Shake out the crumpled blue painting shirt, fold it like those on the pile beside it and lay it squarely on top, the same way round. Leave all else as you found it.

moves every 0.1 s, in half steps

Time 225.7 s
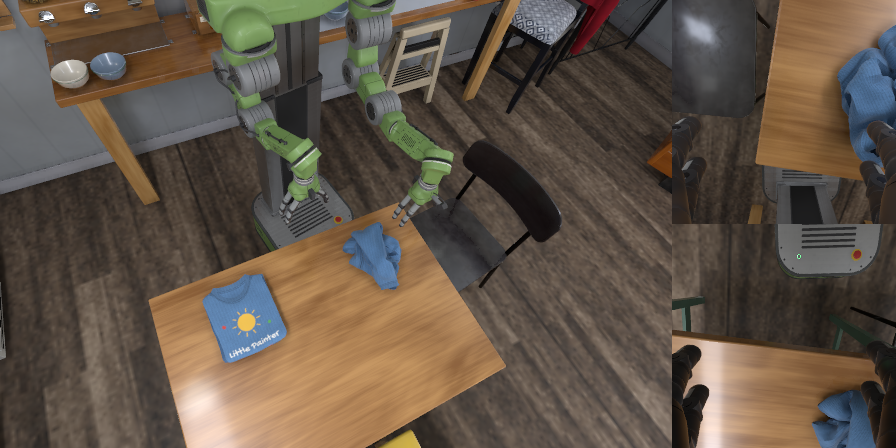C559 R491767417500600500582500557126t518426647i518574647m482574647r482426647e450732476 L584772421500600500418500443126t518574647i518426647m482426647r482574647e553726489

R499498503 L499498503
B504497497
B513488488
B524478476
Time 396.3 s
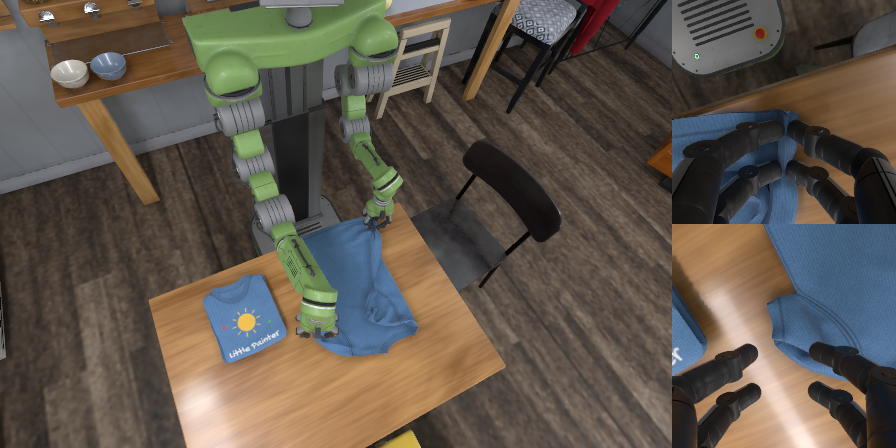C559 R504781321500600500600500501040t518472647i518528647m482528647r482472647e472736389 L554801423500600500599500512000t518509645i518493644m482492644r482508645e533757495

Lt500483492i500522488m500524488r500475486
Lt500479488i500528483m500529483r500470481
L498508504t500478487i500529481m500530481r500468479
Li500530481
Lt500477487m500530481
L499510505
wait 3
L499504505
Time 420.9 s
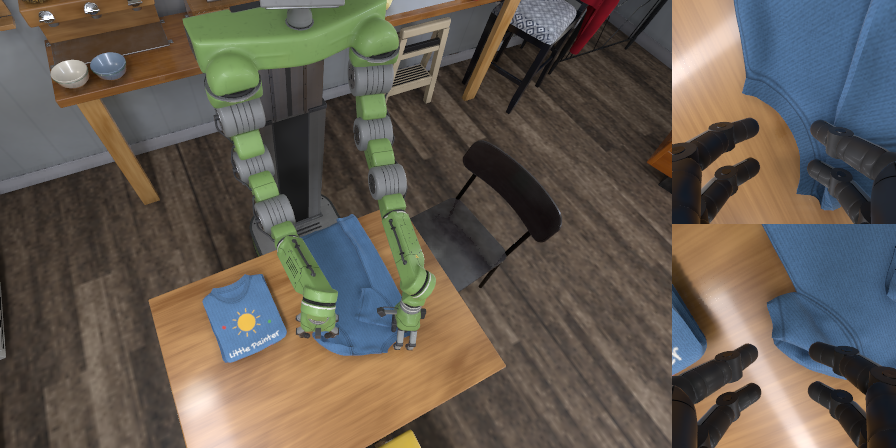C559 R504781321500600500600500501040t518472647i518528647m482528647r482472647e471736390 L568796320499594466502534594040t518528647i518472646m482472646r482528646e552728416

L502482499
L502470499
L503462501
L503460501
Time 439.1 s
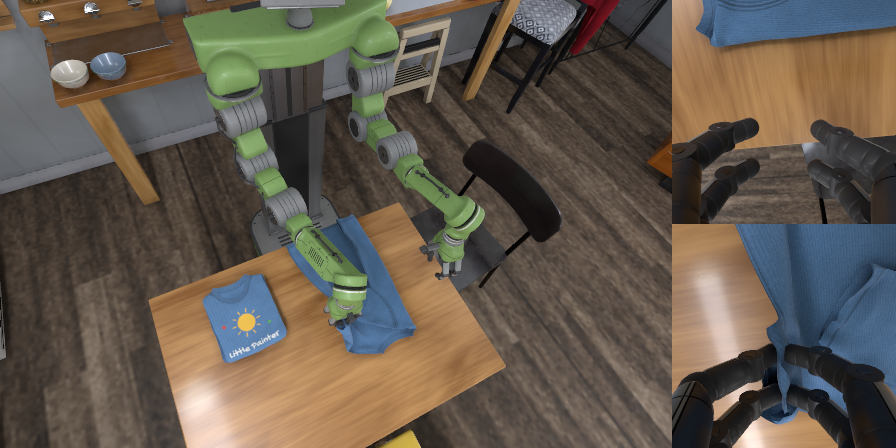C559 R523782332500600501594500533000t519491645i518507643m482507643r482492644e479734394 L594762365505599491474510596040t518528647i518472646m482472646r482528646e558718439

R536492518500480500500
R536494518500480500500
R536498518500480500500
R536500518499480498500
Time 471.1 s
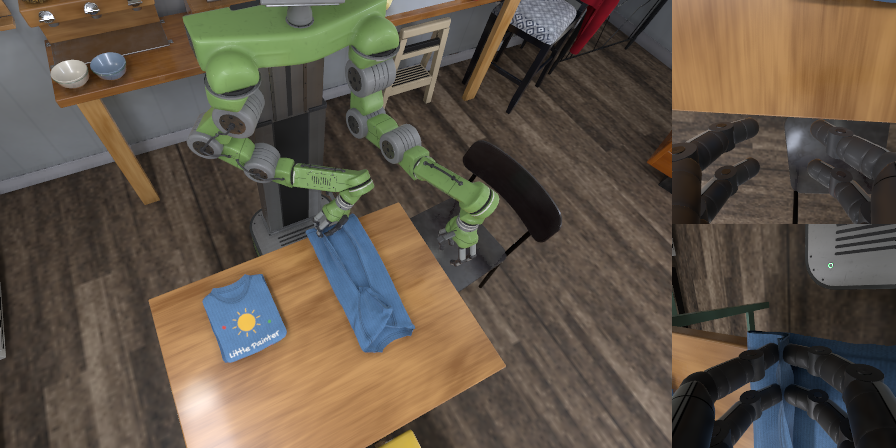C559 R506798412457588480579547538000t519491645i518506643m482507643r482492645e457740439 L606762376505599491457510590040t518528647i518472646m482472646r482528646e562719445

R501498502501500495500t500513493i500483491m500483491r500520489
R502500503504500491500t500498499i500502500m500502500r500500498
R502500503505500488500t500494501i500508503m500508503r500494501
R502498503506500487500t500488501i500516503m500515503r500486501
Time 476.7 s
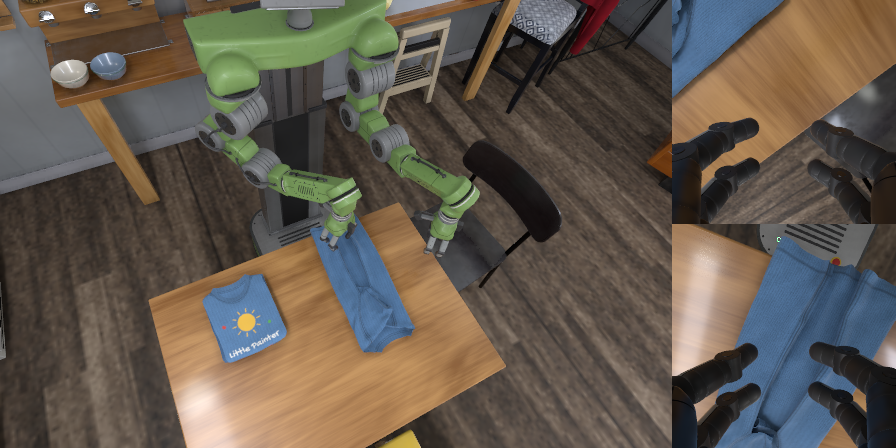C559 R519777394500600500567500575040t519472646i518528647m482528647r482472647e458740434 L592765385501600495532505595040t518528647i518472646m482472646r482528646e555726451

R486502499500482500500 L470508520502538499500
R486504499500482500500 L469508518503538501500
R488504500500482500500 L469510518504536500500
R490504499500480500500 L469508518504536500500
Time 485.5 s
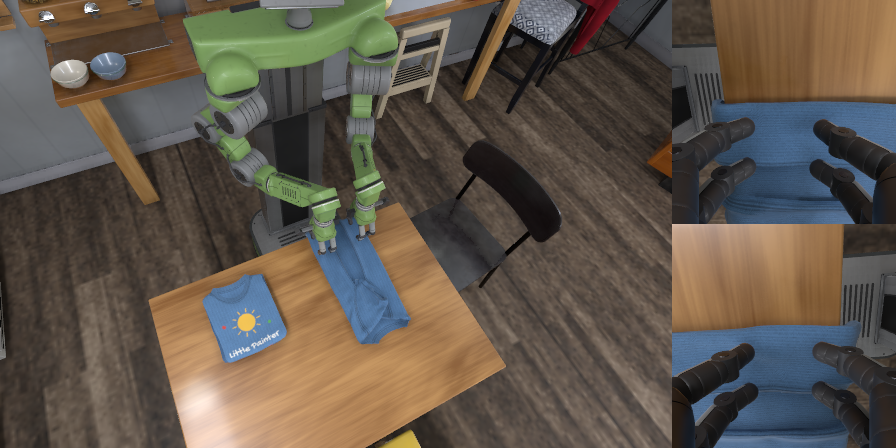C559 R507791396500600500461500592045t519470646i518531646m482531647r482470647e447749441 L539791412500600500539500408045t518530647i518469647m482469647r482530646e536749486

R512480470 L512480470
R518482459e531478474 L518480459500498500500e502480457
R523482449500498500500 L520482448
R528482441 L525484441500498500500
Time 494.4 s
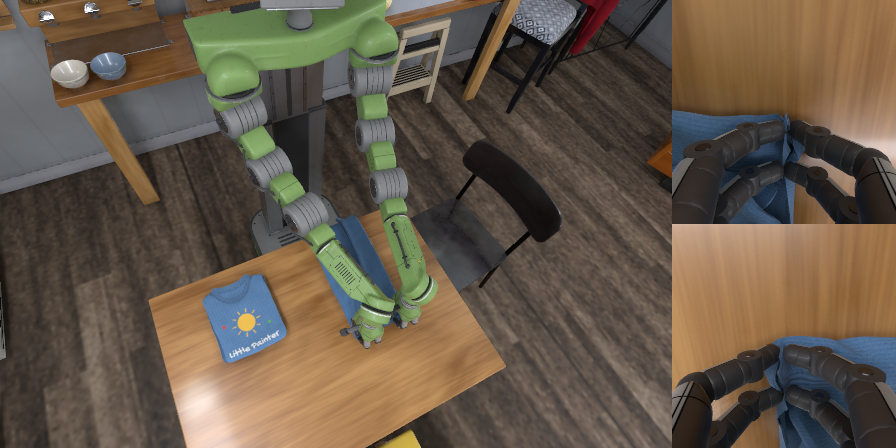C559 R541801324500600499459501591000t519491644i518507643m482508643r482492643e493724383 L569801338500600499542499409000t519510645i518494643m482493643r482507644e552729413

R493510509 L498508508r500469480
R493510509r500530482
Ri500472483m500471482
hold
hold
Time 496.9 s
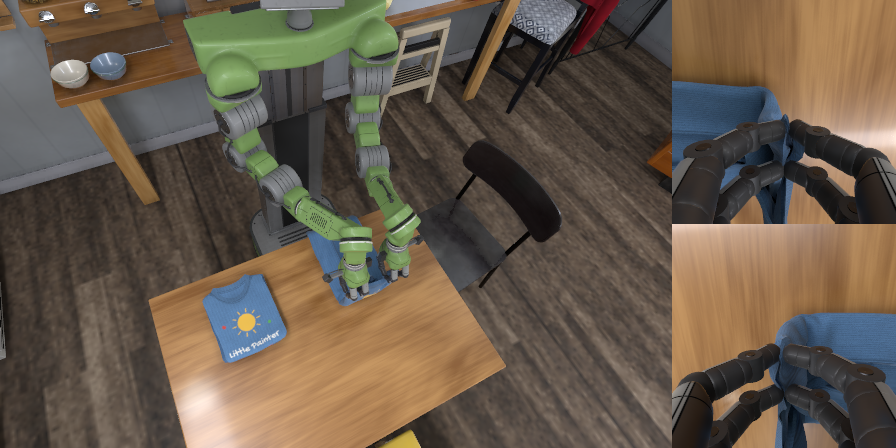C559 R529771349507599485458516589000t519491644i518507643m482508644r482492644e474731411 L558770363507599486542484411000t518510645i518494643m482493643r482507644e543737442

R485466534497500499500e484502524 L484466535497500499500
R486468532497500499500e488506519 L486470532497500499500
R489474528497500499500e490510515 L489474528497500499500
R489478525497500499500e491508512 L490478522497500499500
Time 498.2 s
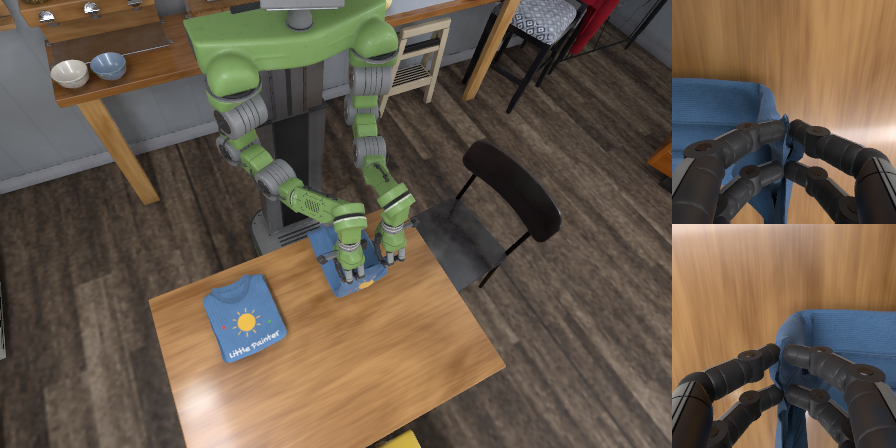C559 R525763357508598482458519589000t519491644i518507643m482508644r482492644e470733418 L555763370508598483542481411000t518510645i518494643m482493643r482507644e541735450

hold
B499500500
B491500500
B476501499
L495496508499500498500 B461502499
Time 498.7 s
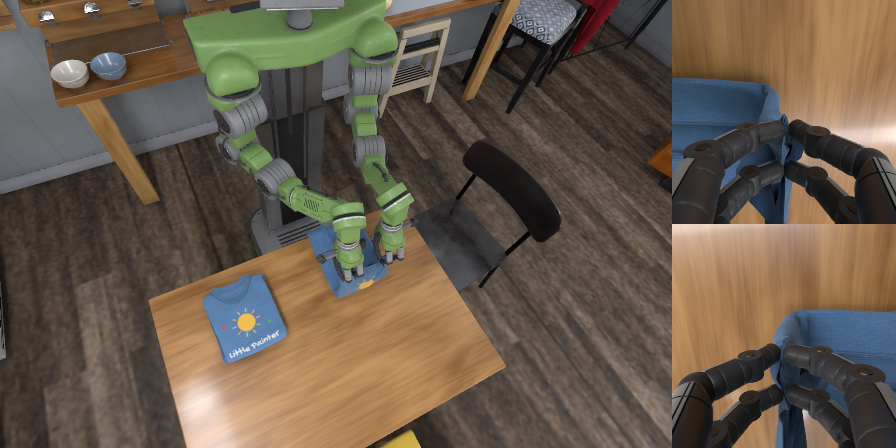C559 R524764359507598483458518589000t519491644i518507643m482508644r482492644e468733422 L554764373507598484542482411000t518510645i518494643m482493643r482507644e539735454

B451502499
B449502499
B456501499
B469501499
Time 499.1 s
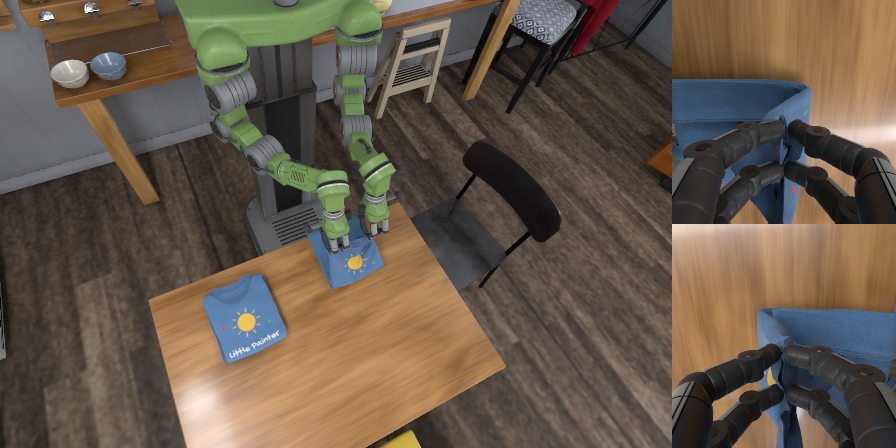C559 R514762381508598481458520589000t519491644i518507643m482508644r482492644e460733441 L544762395508598482541480411000t518510645i518494643m482493643r482507644e531736473

B486501500
L506508487
hold
hold
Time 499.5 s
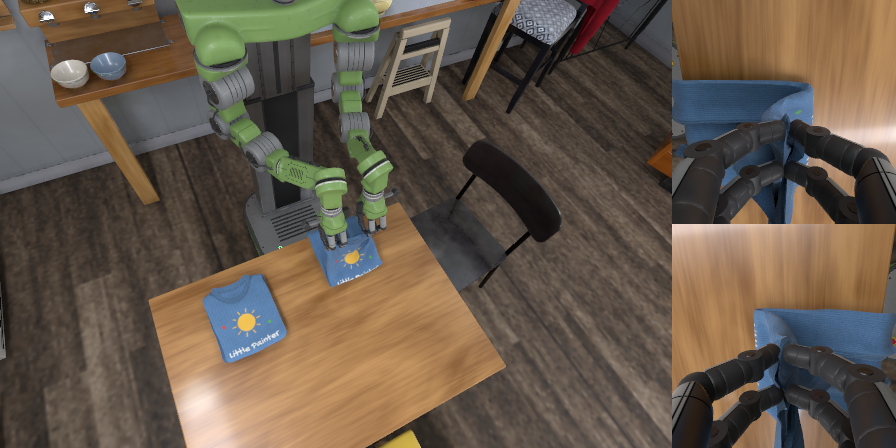C559 R514764382507598483458519589000t519491644i518507643m482508644r482492644e459733443 L544764396508598483542481411000t518510645i518494643m482493643r482507644e529736475

hold
hold
hold
hold
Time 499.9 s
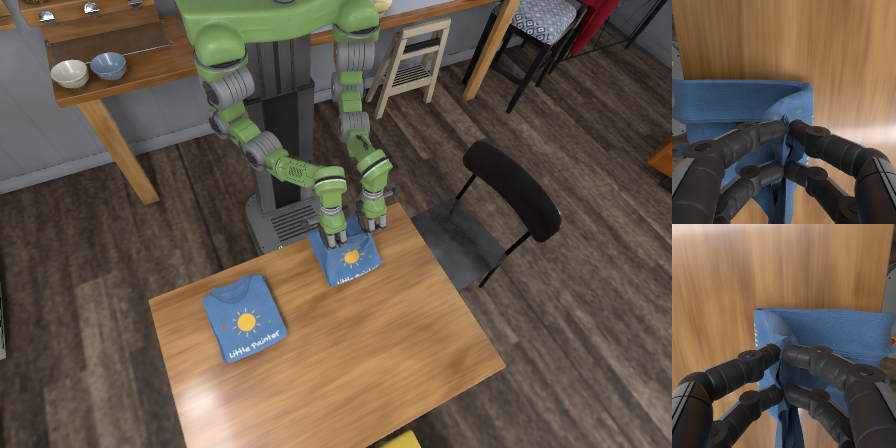C559 R514763383508598482458520589000t519491644i518507643m482508644r482492644e459733444 L543763397508598483542481411000t518510645i518494643m482493643r482507644e529736476

hold
hold
hold
hold
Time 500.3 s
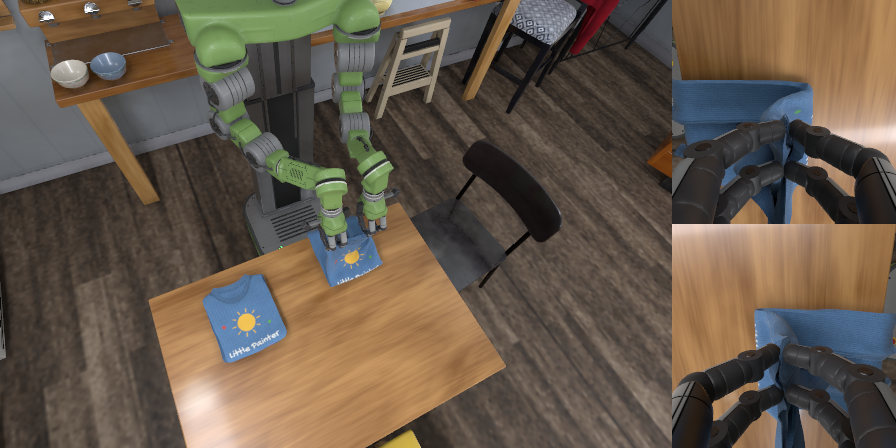C559 R514764382508598483458519589000t519491644i518507643m482508644r482492644e459733444 L543763396508598483542481411000t518510645i518494643m482493643r482507644e529736476

hold
hold
hold
hold
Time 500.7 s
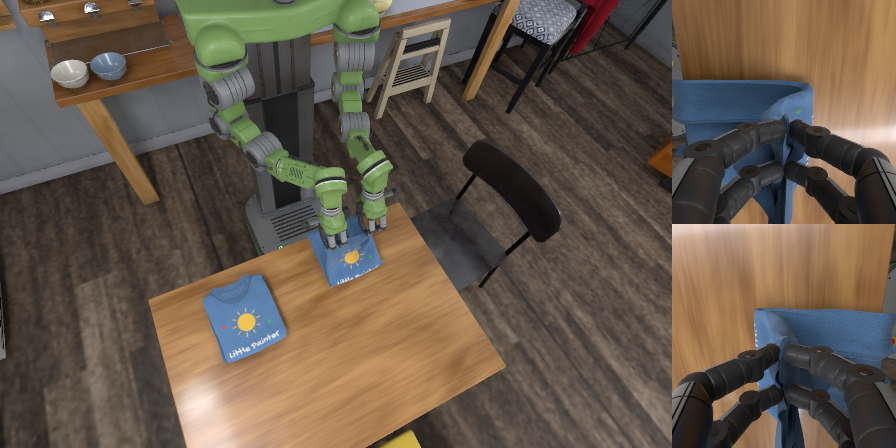C559 R514763382508598482458519589000t519491644i518507643m482508644r482492644e459733444 L543763396508598483542481411000t518510645i518494643m482493643r482507644e529736476

R497504507496500498500 L497504507496500498500
R495510515492500495500 L494510513491500496500
R493516520488500495500 L491516520488500495500
R492518521487500494500 L490518522487500494500
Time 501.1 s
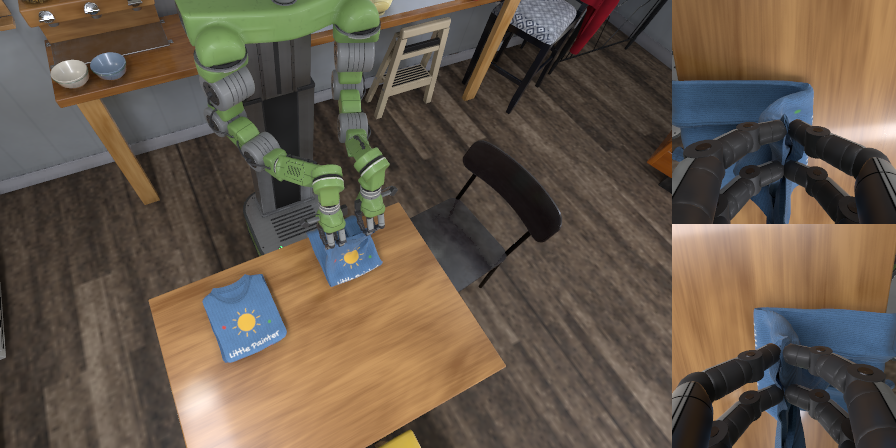C559 R513765384510597478459525588000t519491644i518507643m482508644r482492644e456737447 L543765398510597478541475412000t518510645i518494643m482493643r482507644e528740480

R490522522486500492500 L490522522486500492500
R491524524484498493500 L489526525484498493500
R491526524484498493500r500531481 L489526525484498493500m500530481
R489526525484500493500 L488526526484500493500
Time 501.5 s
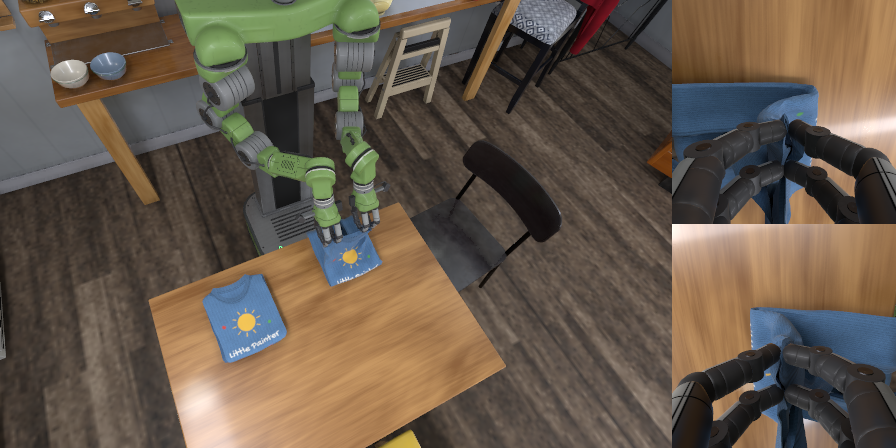C559 R512771389516593467460536584000t519491644i518507643m482508644r482492644e449745455 L541771403516593467540464416000t518510645i518494643m482493644r482507644e526749491

R489526528484500493500 L489526528484500493500r500469480
R489528528484500493500 L489528528484500493500
R489530528483500491500t500522488 L489530528483500491500t500477487
R487532529483500491500 L488534530483500491500
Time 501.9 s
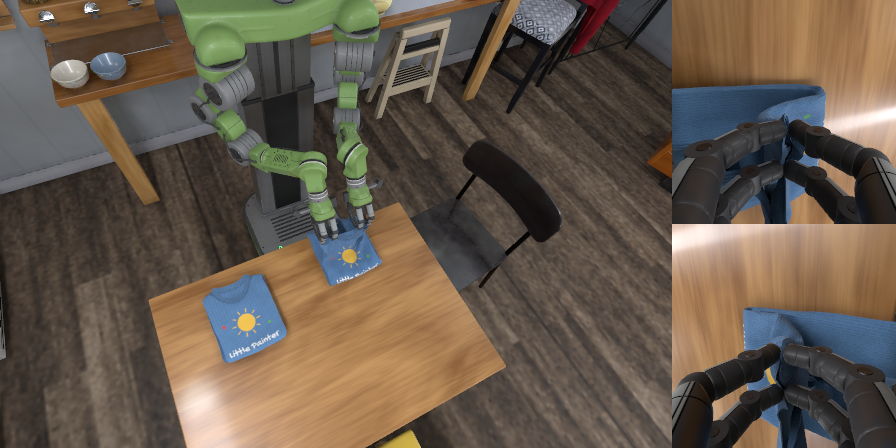C559 R509777394521588456462548579000t519491644i518507643m482508644r482492644e439752464 L538777408521587456538451421000t518510645i518494642m482493644r482507644e525756504

R486532532483500491500i500472483 L486534532484500493500
R486534532483500491500r500531480 L486532532484500493500
R488532530484500493500 L487530529484500493500
R487530529487500494500 L489530528484500493500r500469480
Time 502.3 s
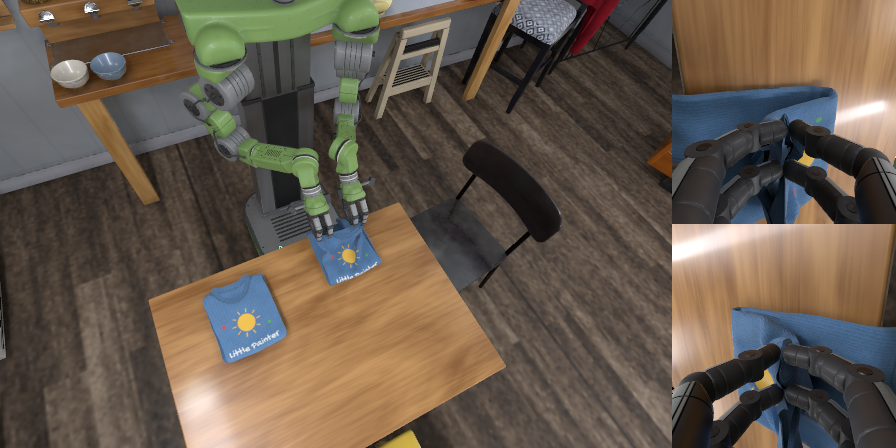C559 R507784400525580446465560572000t519491645i518507643m482508644r482492644e427756472 L536783414525580446535441427000t518510645i518494642m482492644r482507644e526760520

R488526526487500494500 L489528528486500492500
R488524526487500494500 L489526528487500494500
R488524526487500494500 L488524526487500494500
R488526526487500494500 L488524526487500494500
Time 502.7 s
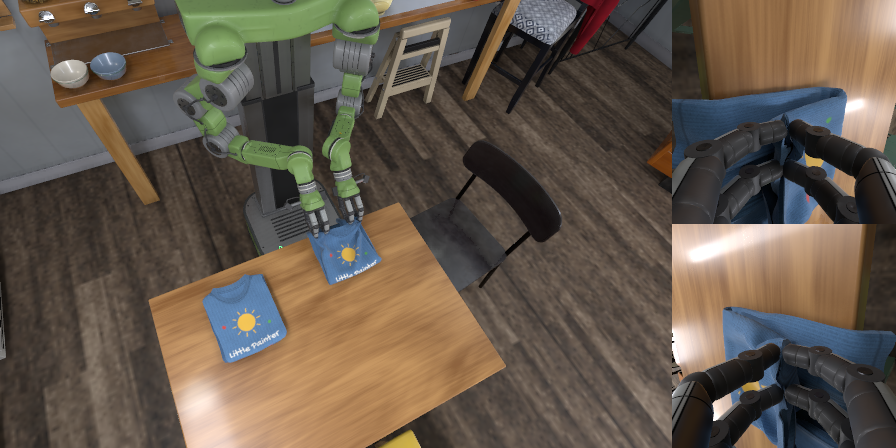C559 R504789406529574439468568566000t519490645i518506643m482508644r482492644e417756475 L533789420529573439532432434000t518510645i518495642m482492644r482506644e530760531

R489524525489498493500 L489522525488500495500
R490520522490498494500 L490522522491500496500
R491518520491500496500i500472483 L492516518491500496500
R495514515493500497500e478514494 L493514516493500497500e513494513
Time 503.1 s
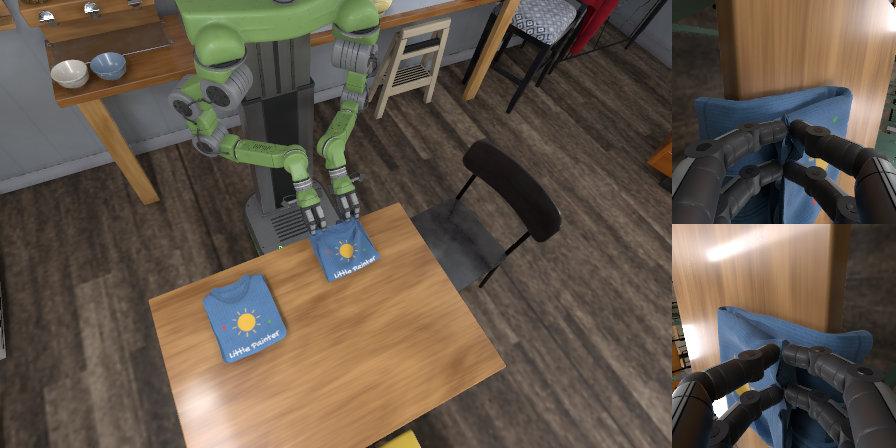C559 R502793410532567433471574561000t519490645i518506643m482508644r482492644e409756475 L531793424532567433529426439000t518510645i518495642m482492644r482506644e535759539

R496506509496500498500
hold
R500500500
hold
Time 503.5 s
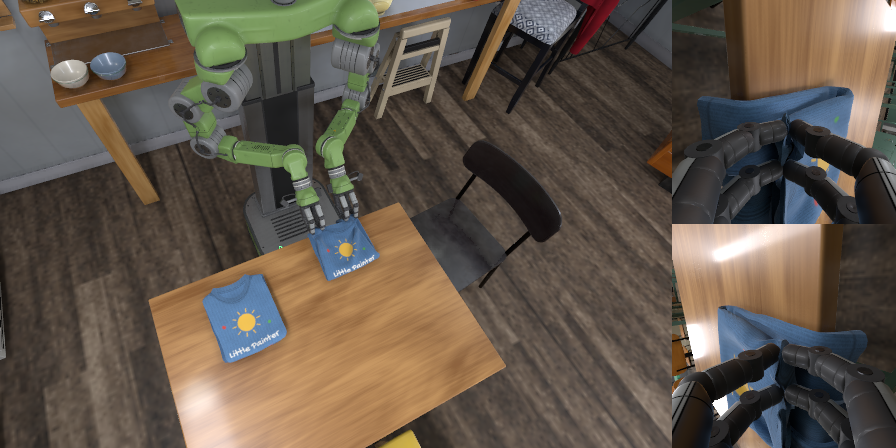C559 R502794411533566432471575559000t519490645i518506643m482508644r482492644e407758475 L531794425532566432529425440000t518510645i518495642m482492644r482506644e536759540

hold
hold
R500500500 L500502500
R499502498
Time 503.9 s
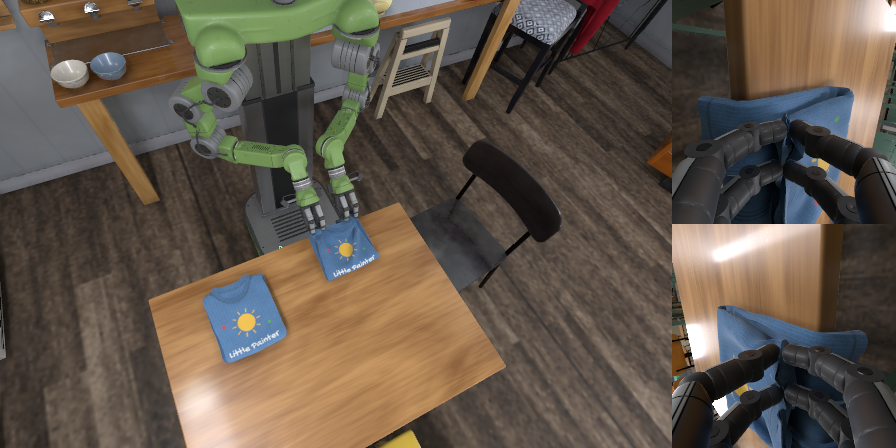C559 R502794411533566432471575559000t519490645i518506643m482508644r482492644e407758475 L531794425532566433529425440000t518510645i518495642m482492644r482506644e536759540

hold
R500500500
hold
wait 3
B496500500
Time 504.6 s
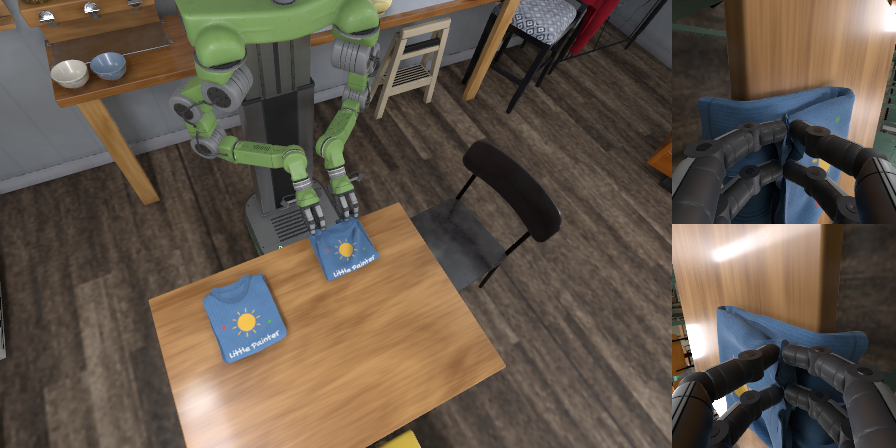C559 R502794411533566432471575559000t519490645i518506643m482508644r482492644e408758475 L531794425532566433529425440000t518510645i518495642m482492644r482506644e536759540

L500500500 B485501500
B473502500
B470502500
Lm500531480 B478501500
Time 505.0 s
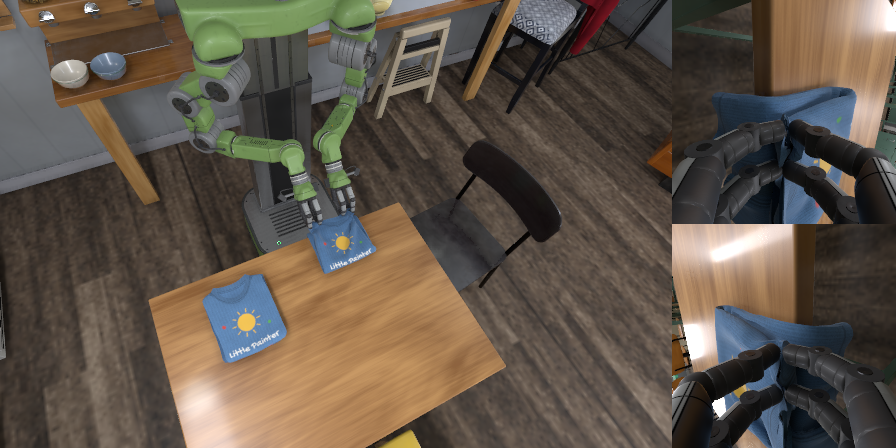C559 R498794420533566432471575559000t519490645i518506643m482508644r482492644e404758483 L527794433532566432529425440000t518510645i518495642m482492645r482506644e533759548

Lt500476487
hold
hold
R501502495 Lt500476486 B500500500
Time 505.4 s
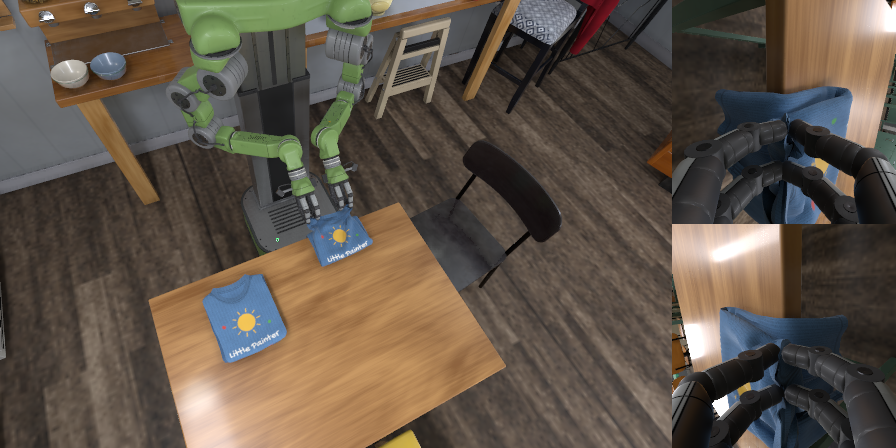C559 R498795421533566432471575560000t519490645i518506643m482508644r482492644e404758486 L527795435532567433529425440000t518510645i518495642m482495644r482503643e531759550

Li500528483
hold
hold
L500500500
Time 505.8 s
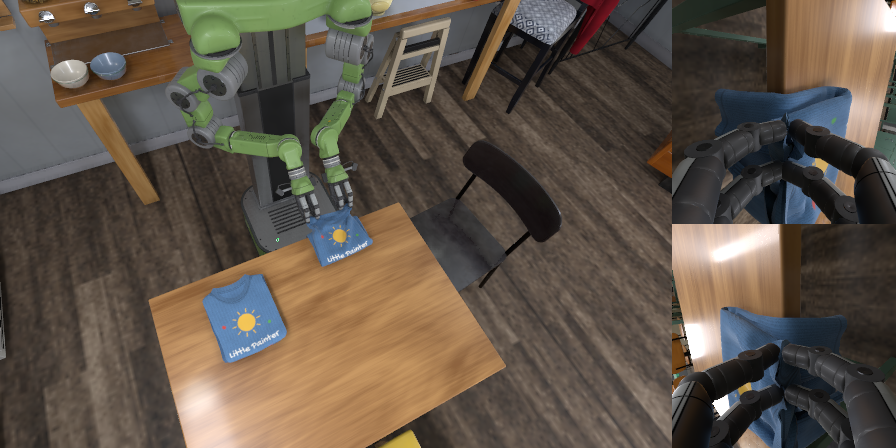C559 R497794423533566432471575559000t519490645i518506643m482508644r482492644e403758486 L526794436532566432529425440000t518510645i518495642m482494644r482504643e532759551

hold
R501502497 L501502497
R500504500497500499500 L500504500497500499500
R500504500496500498500 L500504500496500498500
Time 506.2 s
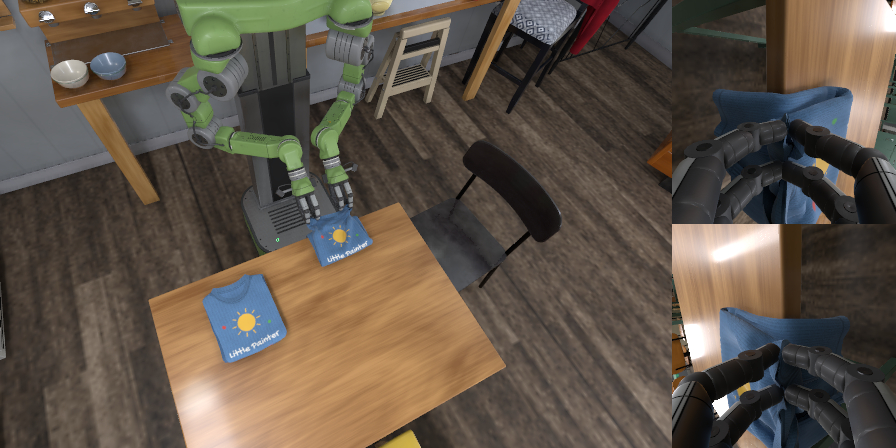C559 R497795422533566432471576559000t519490645i518506643m482508644r482492644e403758486 L526795436532566432529425441000t518510645i518495642m482494644r482504643e532759551

R500506500496500498500 L500506500495500496500
R502508499496500498500 L502508499493500497500
R501510497495500499500 L501510497495500499500
R501510497493500497500 L501510497495500499500
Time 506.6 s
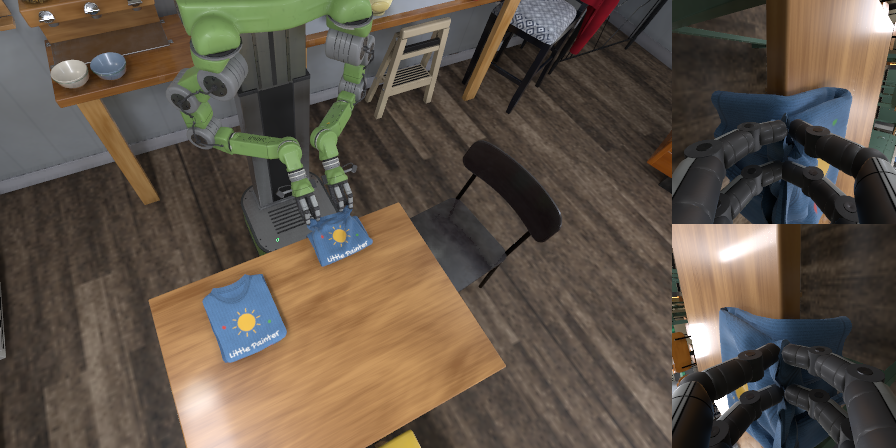C559 R497796422534563430473578557000t519490645i518506643m482508644r482492644e402758485 L527796436534563430527422443000t518510645i518495642m482494644r482504643e533759551

R502508499493500497500 L501508497493500497500
R500508500496500498500 L502506499495500496500
R500506500496500498500 L500506500496500498500
R501504497 L500506500
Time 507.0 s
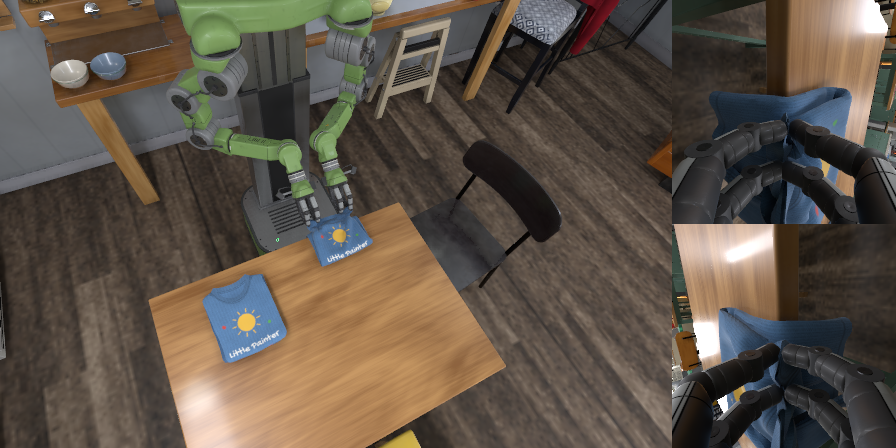C559 R498798421535560428474580554000t519490645i518506643m482508644r482492644e401759485 L527798435535559428526420446000t518510645i518495642m482494644r482504643e534759552

hold
hold
hold
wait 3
R500488500m500470481 L500486500
